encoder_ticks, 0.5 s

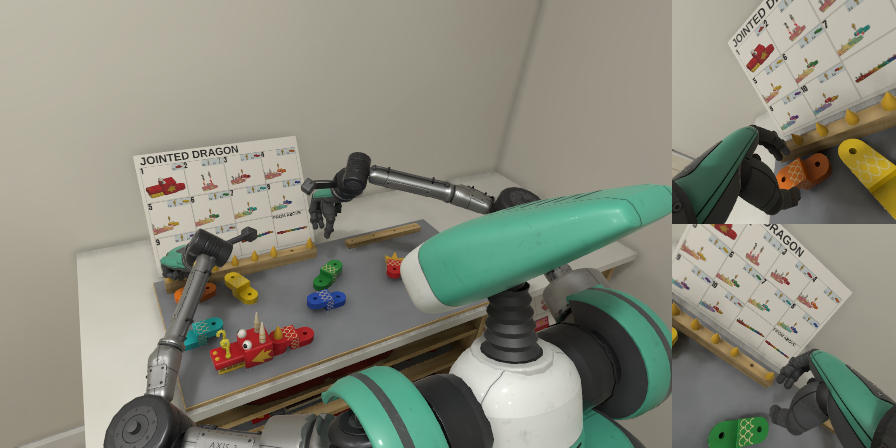R joints 125 16 -90 72 71 -76 58, 700 3 134, 0 2 -100, 100 2 0, 31, tips 15 24 124, 24 70 125, 6 70 125, -10 40 66, -21 39 60. L joints 86 55 -51 96 41 -77 49, 700 324 64, 16 5 -99, -94 -30 -16, 46, tips 15 -16 125, 24 -77 126, 7 -78 126, -10 -40 66, -21 -39 59. Torso joints 81. Base. Camera -130 419 726, 75 -41 -53, -45 -89 6
3473,2229,1027,2865,2859,1179,2704,31,15,24,124,24,70,125,6,70,125,-10,40,66,-21,39,60,3021,2673,1467,3137,2514,1166,2609,46,15,-16,125,24,-77,126,7,-78,126,-10,-40,66,-21,-39,59,81,0,0,2048

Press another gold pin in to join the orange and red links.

3439,2182,1021,2766,2844,1221,2662,31,15,24,124,24,70,125,6,70,126,-10,40,66,-21,39,60,3000,2673,1462,3138,2500,1185,2621,34,15,-23,125,24,-72,126,7,-72,126,-10,-40,66,-21,-39,59,81,0,0,2048
